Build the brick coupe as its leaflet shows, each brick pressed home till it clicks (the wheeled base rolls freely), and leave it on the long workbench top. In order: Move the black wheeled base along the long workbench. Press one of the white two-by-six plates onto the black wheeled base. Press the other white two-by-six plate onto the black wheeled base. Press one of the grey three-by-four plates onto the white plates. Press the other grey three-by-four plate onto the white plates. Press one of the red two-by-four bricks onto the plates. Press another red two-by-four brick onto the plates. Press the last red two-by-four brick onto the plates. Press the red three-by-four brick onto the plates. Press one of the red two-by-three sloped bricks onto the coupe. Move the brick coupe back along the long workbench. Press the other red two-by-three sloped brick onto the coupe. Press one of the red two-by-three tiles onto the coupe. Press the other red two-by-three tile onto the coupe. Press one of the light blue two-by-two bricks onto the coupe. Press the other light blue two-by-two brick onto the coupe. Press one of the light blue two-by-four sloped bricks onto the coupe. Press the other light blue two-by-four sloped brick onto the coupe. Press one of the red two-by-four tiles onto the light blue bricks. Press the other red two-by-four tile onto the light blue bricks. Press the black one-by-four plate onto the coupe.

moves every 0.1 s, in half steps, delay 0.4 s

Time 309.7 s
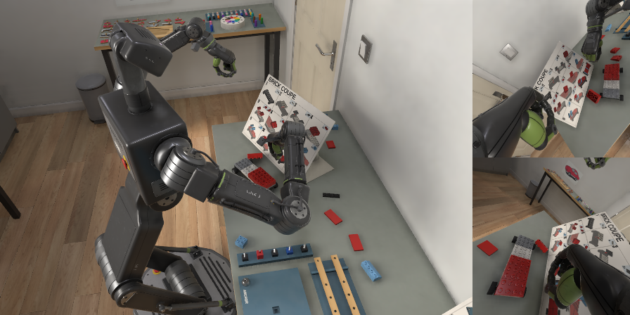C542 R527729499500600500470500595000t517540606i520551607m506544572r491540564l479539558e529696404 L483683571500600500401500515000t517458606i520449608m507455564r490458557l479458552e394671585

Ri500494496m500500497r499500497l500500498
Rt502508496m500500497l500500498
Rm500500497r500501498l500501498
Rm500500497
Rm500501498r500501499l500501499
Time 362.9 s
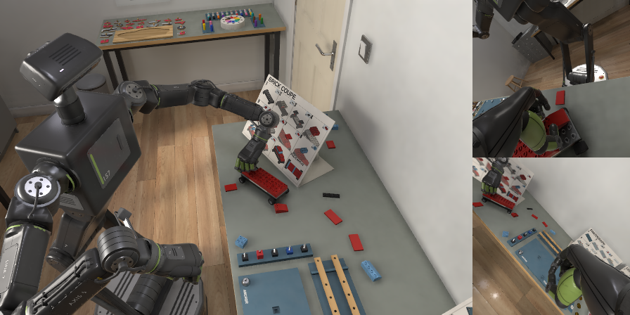C542 R465684354500600500592500539000t517541606i520550607m506544564r490543557l478542552e383671317 L501748503500600496575503566016t517475606i517431608m506457574r490459566l479461559e457687551

Lt500501500i500503500m500500501r500499500l500500501
Lt500499501i500501501m500500501r500500501l500500501
hold
hold
Lt501495497i501507497m500500499r500500499l500500499
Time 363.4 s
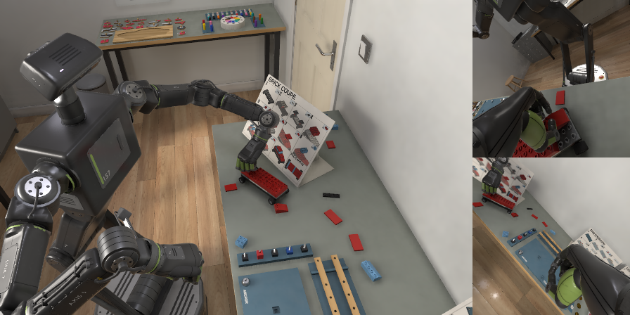C542 R465684354500600500592500539000t517541606i520550607m506544564r490543557l478542552e383671317 L501748503500600496575503566001t517465605i519443605m506457573r490460565l479461559e457687551

Lt501499500i500501501m500499500r499500500
Lt501496498i501504498m500500499r500500499
L498498499501500498500t500501501i500497501m500500501r500500501l501500500
L502500497i499498501
L506500495502500497500
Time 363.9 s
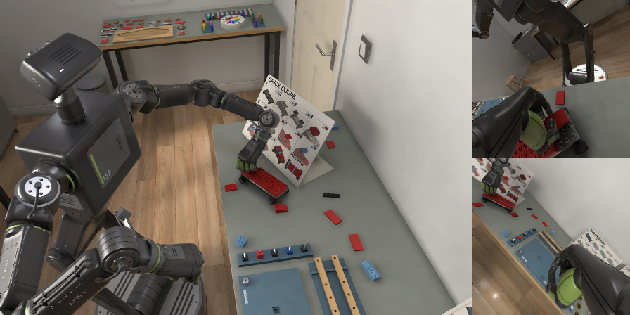C542 R465684354500600500592500539000t517541606i520550607m506544564r490543557l478542552e383671317 L501748503500600496575503566000t518463605i519444606m506457573r490460566l478461559e457687551

L508500493502500497500
L505502494502500497500
L501506498
L498508499
L497510500
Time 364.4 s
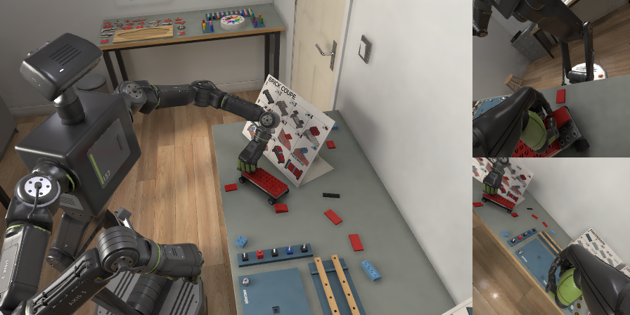C542 R465684354500600500592500539000t517541606i520550607m506544564r490543557l478542552e383671317 L502748502501600497575501566000t518464606i518442608m506457574r490460566l479461559e458688550

L496512502t500501501
L498516503i500499501
L498520503
L498524503t500501503
L498526503t500501502
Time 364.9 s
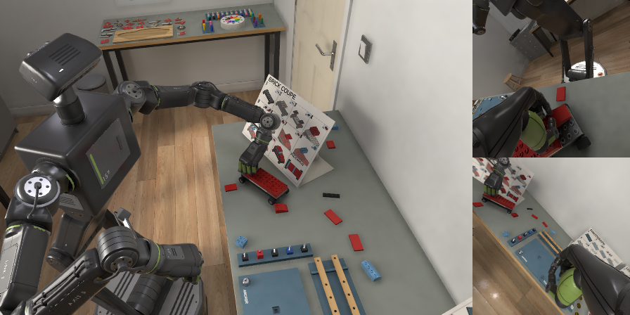C542 R465683354500600500592499539000t517541606i520550607m506544564r490543557l478542552e383671317 L503750501503600498575499566000t518464605i518442607m506457574r490460567l479461559e458688549

L495528504t500499501i500501501m500500499r500500498l500500499
L494532505t501496499i501504499m500500497r500500497l500500497
L492532504t503495501i501506498r500500497
L492536501t502496502i500504499m500500497r500500497l501500497
L490538500m500500497r500500497
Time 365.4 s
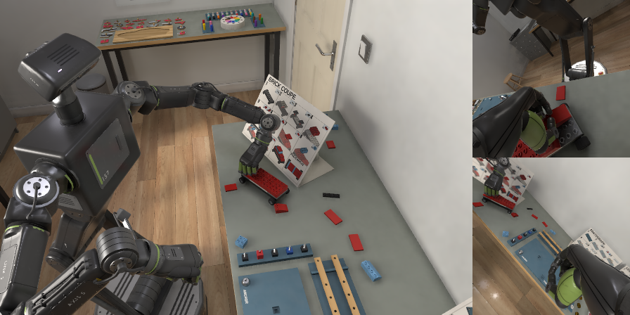C542 R465684354500600500592499539000t517541606i520550607m506544564r490543557l478542552e383671317 L504751501503600498575499566000t516463603i519442607m506457574r490460566l479461559e459689548

L489542502t502499505i500499502m500500497r500500497l500499498
L492540501t501500504i499498503m500500497r500500497l500500498
L497514500t500506504i499495503m500500505r500499504l500501504
L497506500
L497494500r500500504
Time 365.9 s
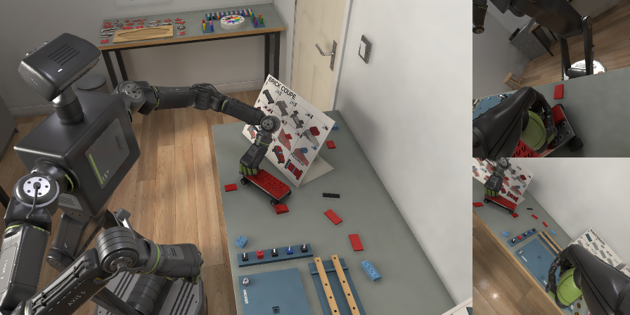C542 R465684354500600500592499539000t517541606i520550607m506544564r490543557l478542552e383671317 L503755502503600498575499566000t517459602i520447604m506457569r490460561l479460555e459690548

Li500499500r500500502
Ll500500501
hold
hold
L497498500
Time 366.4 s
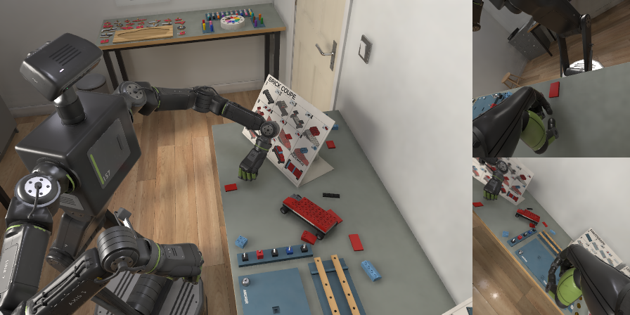C542 R465683354500600500592500539000t517541606i520550607m506544564r490543557l478542552e383671317 L503758502502600498575499566000t517465607i518442608m506457574r490460565l479461559e458692547

hold
hold
hold
hold
hold
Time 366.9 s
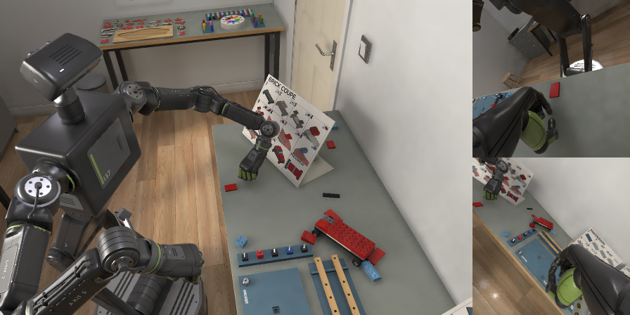C542 R465684354500600500592500539000t517541606i520550607m506544564r490543557l478542552e383671317 L503758502502600498575499566001t517465607i518442608m506457574r490460566l479461559e458692547

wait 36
Rt504519486i504482488
Rt503510498i501491501m500497506
Rt502492514i497516517m499500529r500499502l501499501
Rt499465518i501545518m498529554l501498502
Rt499453513i504551510m499554551r500499504l501497504
Rt499459503i504533500m499554528r500498507l500500504
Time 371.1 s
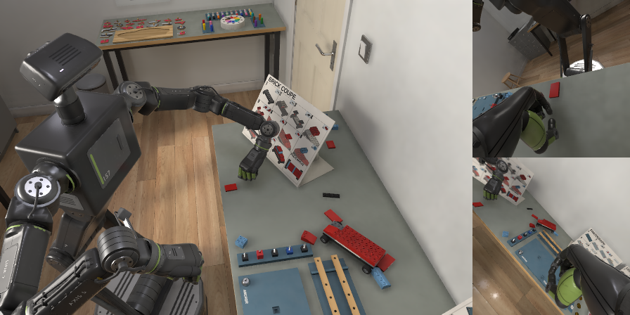C542 R465684354500600500592500539000t517541606i520550608m506544564r490543557l478542552e383671317 L503758502502600498575499566001t517465607i518442608m506457574r490460566l479461559e458692547

Rt499479497i504514497m502532506l500500504
Rt499491498i503506499m502517500r500499504l500500503
Ri502503499l500499502
hold
R500494500t500509501i500492501m500492500l500500501 L498490499500498500500t500503500i499496500
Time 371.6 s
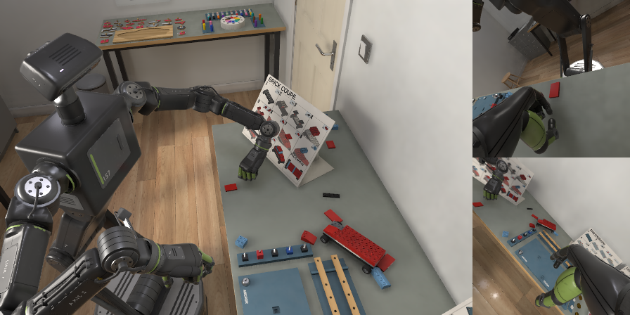C542 R465684354500600500592500539083t516496625i521600626m505589626r490541562l479539556e383671317 L503758502502600498575499566001t517465607i518442608m506457574r490460566l479461559e458692547

R504482498i500492501m500489499 L498474496500494500500
R516472492500502500500t500508501i500494501m500496500 L498456493500488500500
R534472481500506500500i500499500m499500500 L500440490500478500500
R549478472500506500500t500509501i500495500m500496500r500501499l501500499 L501432488500468500500
R553482470500506500500t500502500i500501500m500499500r500501500l501500500 L502426484500466500500
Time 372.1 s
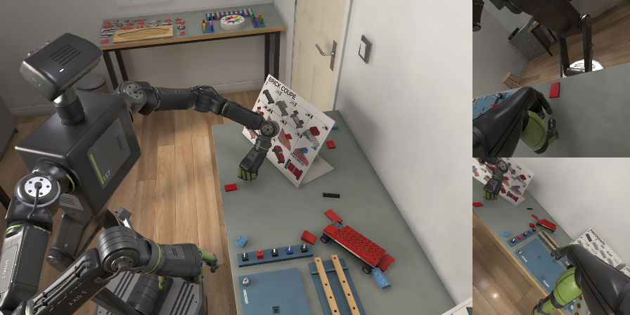C542 R465683354500600500592500539096t515490624i524603625m507604626r490540566l478539559e383671317 L503758502502600498575499566002t517466607i518441608m506457574r490460566l479461559e458691547

R548486473498506499500t500498500i500500499m500498500 L500424483499466502500
R536494479497506500500r500500501l500500501 L499424484499464502500
R522498487i500499500 L500424487500464500500
R508498493 L498422486500464500500
L498422486499464502500e491470518
